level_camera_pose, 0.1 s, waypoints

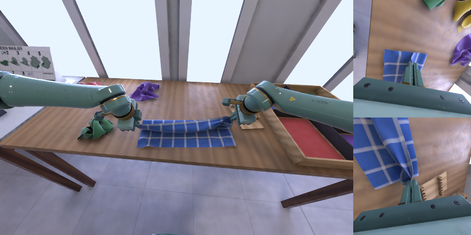R 266 398 396, 0 90 45, -1 -45 90, 2. L -178 393 353, -1 92 39, -2 -39 92, 2. Base. Head 5 45. Camera 494, 0 71 71, 100 0 0
R566600349500590545499455590002 L455598338499592539498461592002 B500500500 E500500

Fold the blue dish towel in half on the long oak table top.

R567606344500588547499453588000 L455604333499593537498463593000 B499500500
